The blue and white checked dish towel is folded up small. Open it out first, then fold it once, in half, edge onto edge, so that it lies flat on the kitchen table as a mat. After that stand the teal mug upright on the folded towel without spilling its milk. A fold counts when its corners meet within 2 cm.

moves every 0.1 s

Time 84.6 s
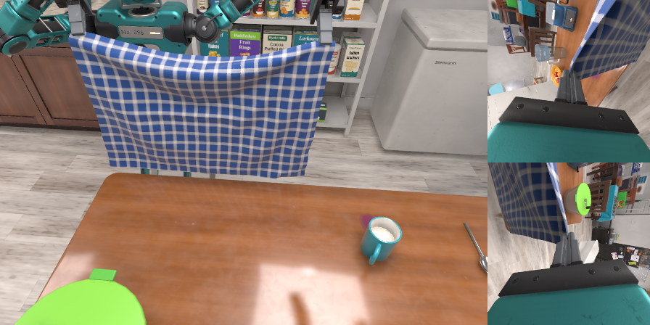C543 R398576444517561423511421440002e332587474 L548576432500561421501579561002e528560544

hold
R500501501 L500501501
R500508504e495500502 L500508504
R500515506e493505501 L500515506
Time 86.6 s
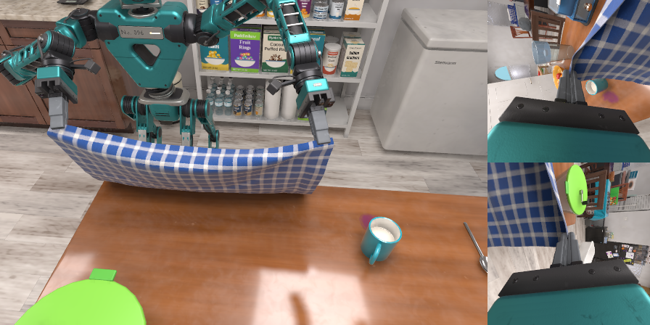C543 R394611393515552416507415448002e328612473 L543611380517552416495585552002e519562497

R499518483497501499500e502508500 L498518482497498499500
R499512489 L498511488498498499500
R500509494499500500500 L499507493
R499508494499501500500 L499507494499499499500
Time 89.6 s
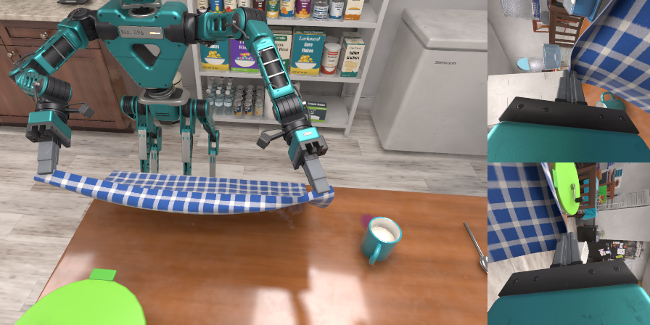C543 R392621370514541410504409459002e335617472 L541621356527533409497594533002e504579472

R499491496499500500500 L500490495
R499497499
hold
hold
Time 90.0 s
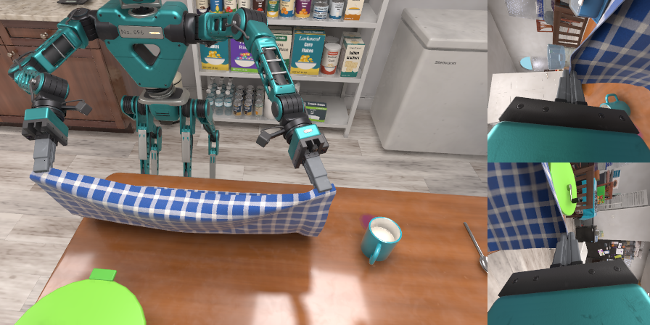C543 R392619369514540410504409460002e336616471 L541618355528531409498595531002e504579472

hold
R500500500
hold
hold
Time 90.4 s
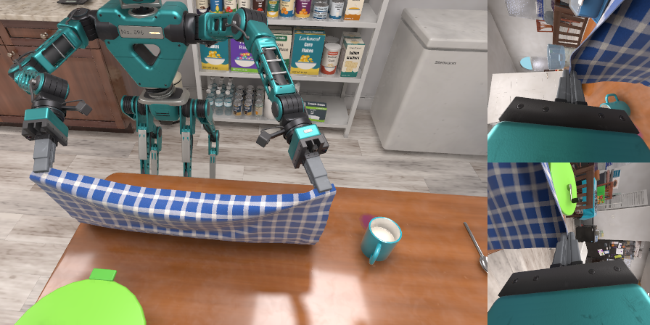C543 R392619369514540410504409460002e336616471 L541618355528531409498595531002e504579472

hold
hold
hold
hold
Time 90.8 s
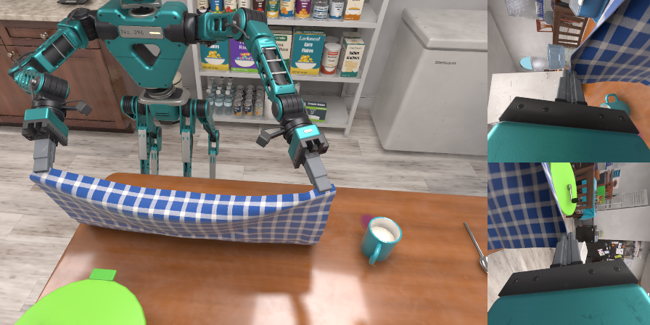C543 R392619369514540410504409460002e336616471 L541618355528531409498595531002e504579472

hold
hold
hold
hold
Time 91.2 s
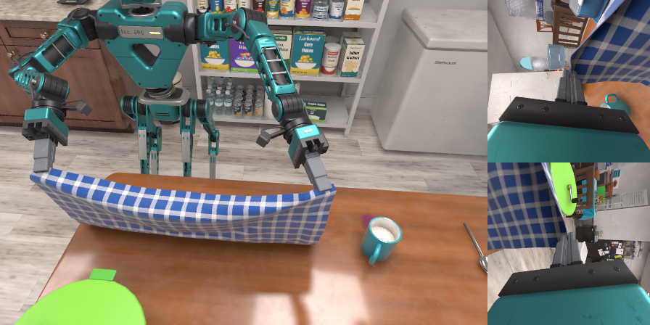C543 R392619369514540410504409460002e336616471 L541618355528531409498595531002e504579472

hold
hold
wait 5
R500501500 L500501500
R500505500e500506500 L500506500e501507500
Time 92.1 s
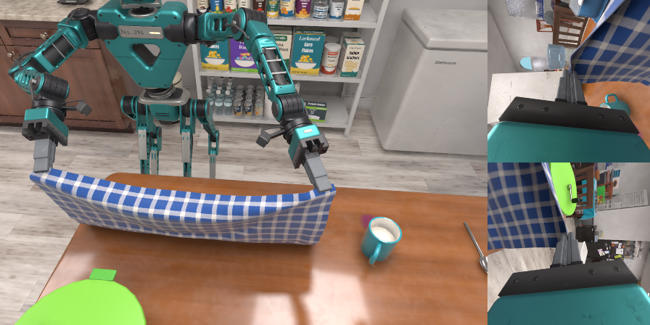C543 R392619369514540410504409460002e336616471 L541618355528531409498595531002e504579472

R500513500e500513500 L500513500e501514500
R500519500e500519500 L501519499e501520500
R500523500e500523501 L500523500e501522499
R500525500e500524501 L500525500e501523500
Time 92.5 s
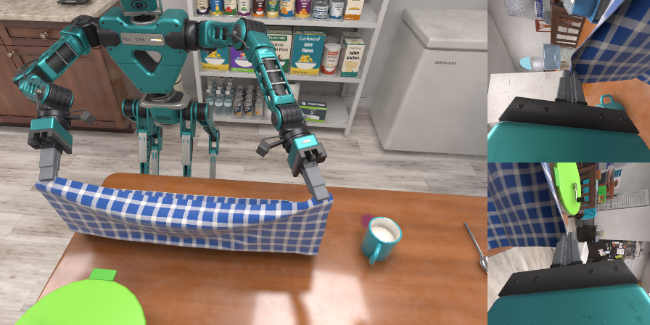C543 R392627369514540410504409460002e336624471 L541626355528531409497595531002e504587472

R500523499e500522500 L500523500e500522500
R500521500e500521500 L500521500e500521500
R500521501e500521500 L500521500e500521500
R499520500e500520500 L500520500e500520500
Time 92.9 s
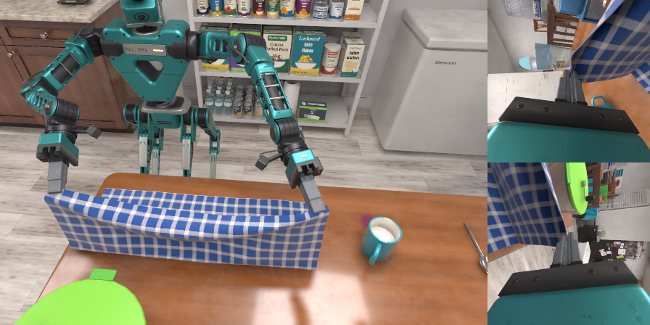C543 R392638369514540410504409460002e336634471 L541637355528531409498595531002e504597472

R499520500e500520500 L500519500e501520500
R500518500e500519500 L500518500e500520500
R500519500e500520500 L501519500e500520500
R500518500e500519500 L500517500e500519500
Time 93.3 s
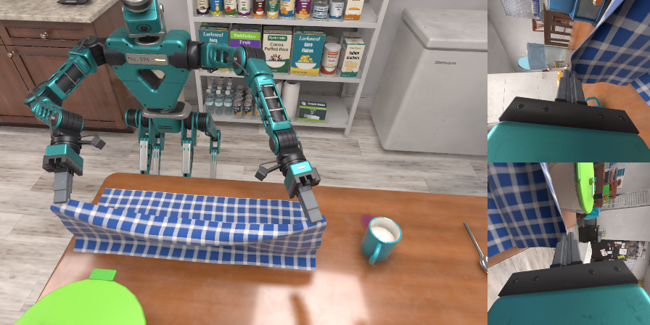C543 R392646369514540410504409460002e336642471 L541645355528531409498595531002e504606472

R500513500e501515499 L500512500e500516501
L500505500
hold
hold
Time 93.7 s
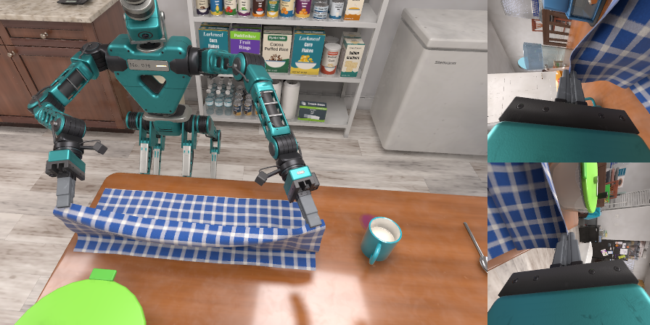C543 R392649369514540410504409460002e336646471 L541648355528530409498595531002e504610472

hold
hold
hold
hold
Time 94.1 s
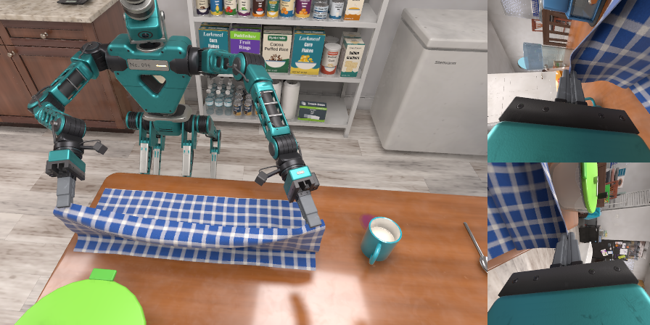C543 R392649369514540410504409460002e336646471 L541648355528531409498595531002e504610472

hold
hold
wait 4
R499502509502500500500 L501502508502502501500
R498503519504499501500 L502504517505503501500
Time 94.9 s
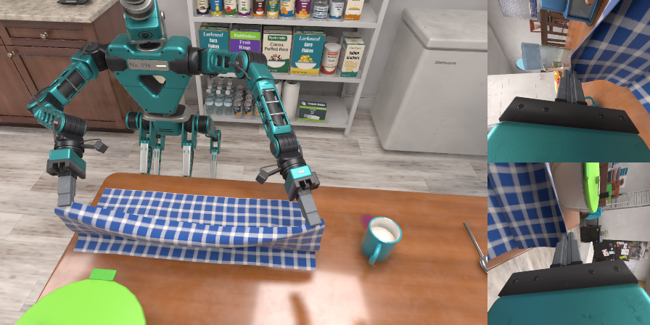C543 R391650372514542411504409458002e335647472 L541649357526533409497594534002e505609473

R497504527506498501500 L503505525507504502500
R497508532508498501500 L503509530509505504500
R498512534507498501500e481504508 L503513532509506504500
R499514532506498501500e482504508 L502516530508506503500e529499528
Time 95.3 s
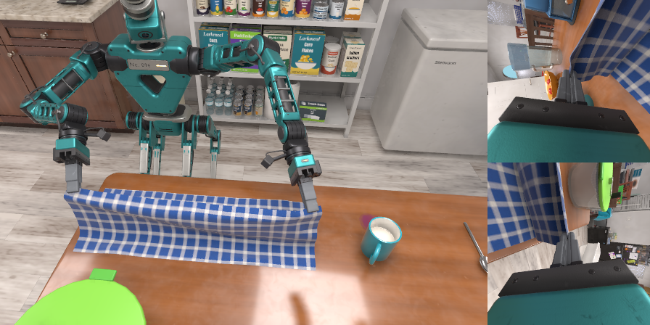C543 R390654386517551415507414450002e327648475 L542654370517545412496589545002e515603484

R500516525 L501516524506505502500
R501514518503499500500 L502514520505504501500
R500510512 L501510513503503501500
R500507508 L500507508
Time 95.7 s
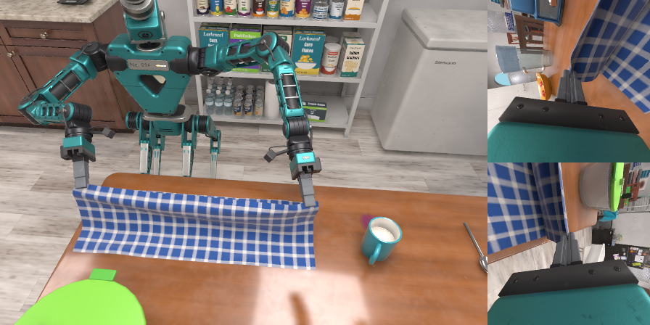C543 R391659393518554418508416447002e322651477 L543659378512550414497586550002e523604492

R501509509501499501500 L501510509502501501500
R501513513 L502513512503502501500
R502518518 L503517517503504501500
R502521520501500500500 L502521521502504501500
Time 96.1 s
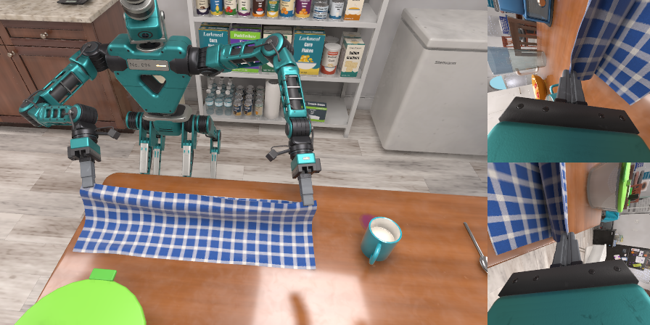C543 R391665400518555418509416446002e320655479 L543665384507553416498585553002e528607497

R502522521502499500500e491509508 L502522522502504501500
R502522520 L501521520502504501500
R502521519 L502521519501503500500
R501520518 L502521518501503500500
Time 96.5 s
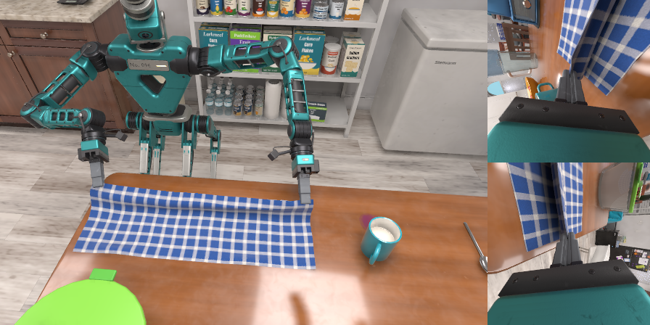C543 R392675409519556419510417445002e317660483 L544675393503555416501584555002e534612504

R501518516 L501518516501503501500
R501515512 L501515513501502501500
R501509507 L501508507
L500502502500501500500
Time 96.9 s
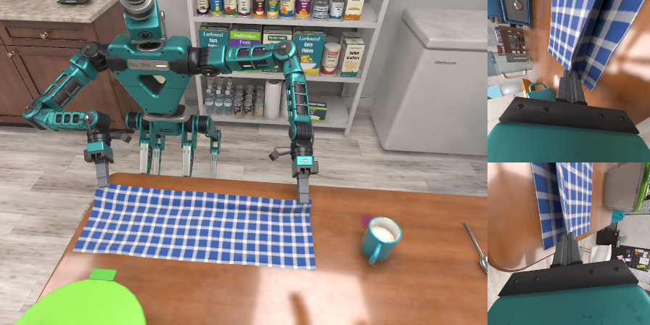C543 R392680413519556419510417445002e316664486 L544680398500555417501583555002e537618509

R500500500
hold
hold
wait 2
R500504502 L501504503
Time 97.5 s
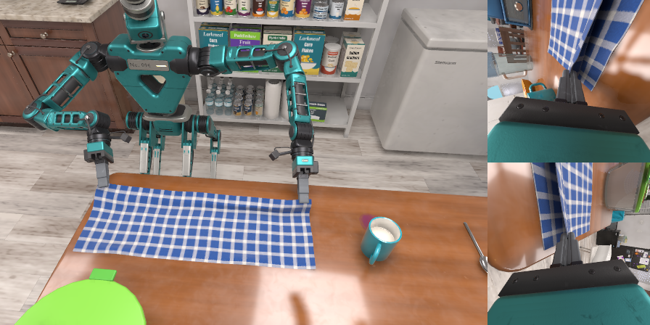C543 R392680413519556419510417445002e316664486 L544680398499555417501583555002e538619510

R500507504499500500500 L501508507499500500500
R500509505e497503504 L500509508498500500500
R499509504 L500508508
R499508504 L500508508499500500500
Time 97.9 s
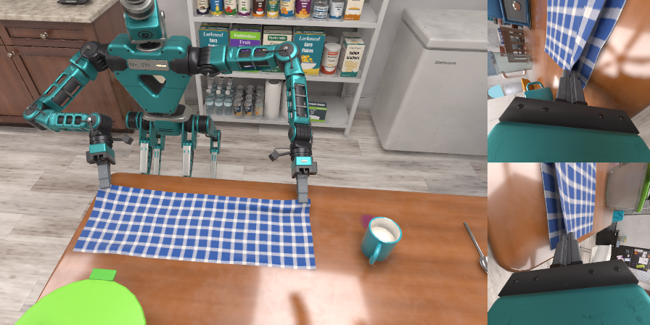C543 R392683415519555419510416446002e315666487 L545684401499554416501584554002e539620512

R500508504499500500500e500510505 L500507507
Re501509504 L500504504499500500500
hold
L500501500
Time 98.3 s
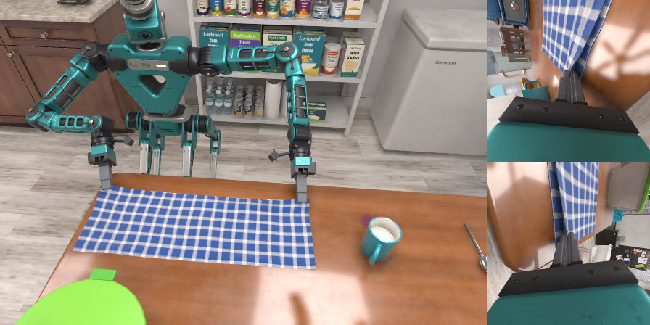C543 R392685416519554418509416447002e315669489 L544685403499553415501585553002e540621514

hold
L500500500
hold
hold
R500499499500500500518 L500498499500500500518
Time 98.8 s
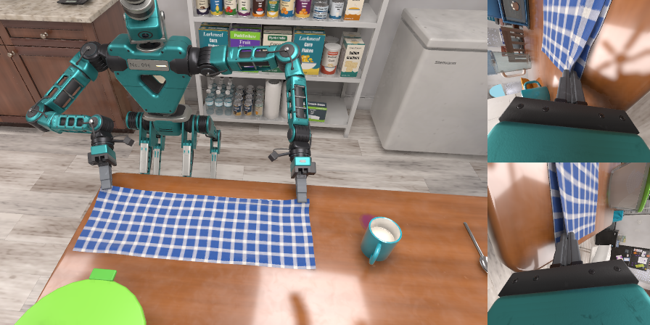C543 R392685416519554418510416447002e315669489 L544686403499553415501585553002e540621514

R500497498 L500497498
R500496497 L500495497
R501496498 L500496497
R501497499
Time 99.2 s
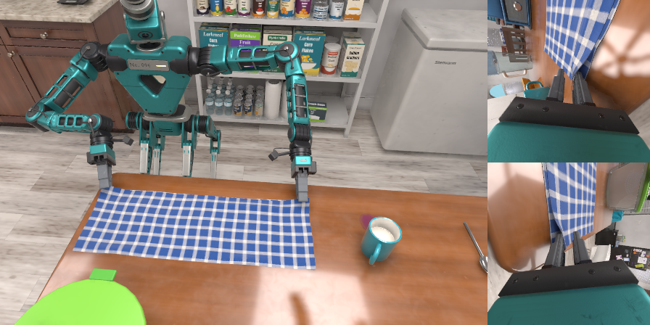C543 R392684415519554418509416447020e315668488 L544684402499553415501585553020e539621513

R500499501 L500499501
R498499507 L500498507
R497497513 L500497513
R496496516 L500495517
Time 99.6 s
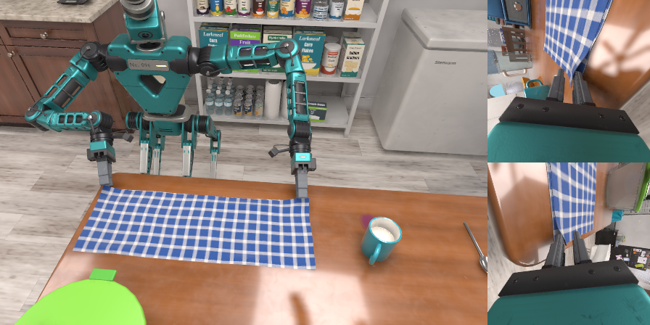C543 R391683419519554418510416447020e314668489 L544683406499553415501585553020e540619516

R496494517 L500494518
R496486518e493493502 L500486518
R496477518e493488499 L500478519
R496471518e495487497 L500471519
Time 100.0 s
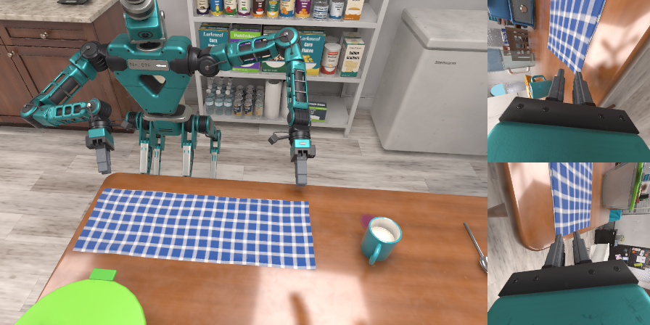C543 R390675427519554418509416447020e311666490 L544675414499552415501585552020e540613524

R496470516e498486495 L501470517
R497475512 L501475513
R498482509 L500482509
R499490504 L500491504
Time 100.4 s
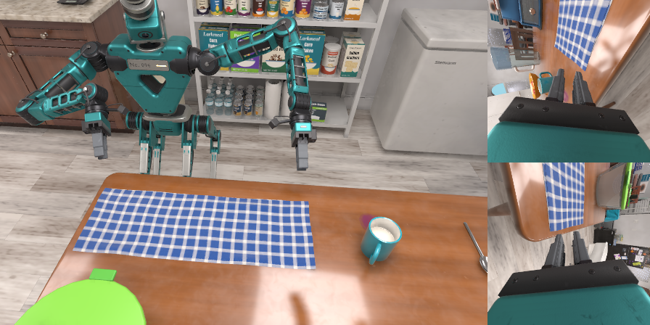C543 R388665432519554418509416447020e310661489 L544665419499553415501585553020e538607533

R500497501
hold
hold
L501497498501507488506
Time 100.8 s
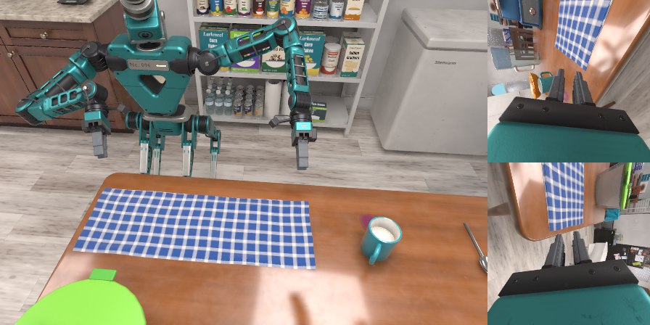C543 R388665432519554418510416447020e310660488 L545665419499553415504585553020e538607533

L502495495503514475513
L503494494504519468500e499498493
L504494494505523464513e501503495
L505495493505524463500e502506495
